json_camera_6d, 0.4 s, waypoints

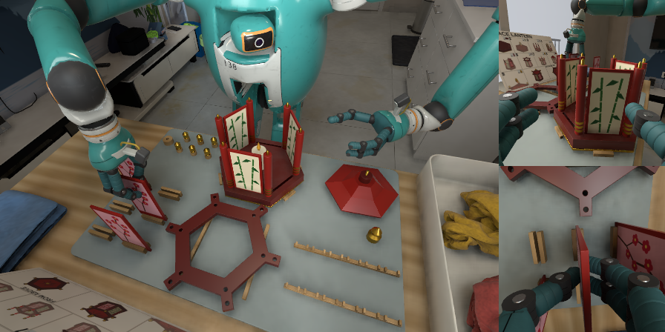R -245 47 545, 5 71 70, -34 67 -66, 0, tips 0 -7 145, 12 8 147, -12 8 146. L 220 -77 596, -98 18 -8, -19 -72 67, 89, tips 0 54 145, 12 -53 146, -12 -53 147. Base. Camera 1340, -7 -67 -74
{"right": {"position": [-0.245, 0.047, 0.545], "rotation": [0.941, 0.202, -0.272, -0.335, 0.673, -0.659], "gripper": 0.000, "thumb": [0.000, -0.007, 0.145], "index": [0.012, 0.008, 0.147], "middle": [-0.012, 0.008, 0.146]}, "left": {"position": [0.220, -0.077, 0.596], "rotation": [-0.064, -0.668, -0.742, -0.187, -0.722, 0.666], "gripper": 0.089, "thumb": [0.000, 0.054, 0.145], "index": [0.012, -0.053, 0.146], "middle": [-0.012, -0.053, 0.147]}, "base": [0.000, 0.000, 0.000]}

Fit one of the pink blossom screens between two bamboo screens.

{"right": {"position": [-0.245, -0.045, 0.444], "rotation": [0.952, 0.178, -0.248, -0.301, 0.684, -0.664], "gripper": 0.000, "thumb": [0.000, 0.018, 0.129], "index": [0.012, -0.013, 0.135], "middle": [-0.012, -0.012, 0.135]}, "left": {"position": [0.220, -0.077, 0.596], "rotation": [-0.064, -0.668, -0.742, -0.187, -0.722, 0.666], "gripper": 0.090, "thumb": [0.000, 0.054, 0.145], "index": [0.012, -0.053, 0.146], "middle": [-0.012, -0.053, 0.147]}, "base": [0.000, 0.000, 0.000]}
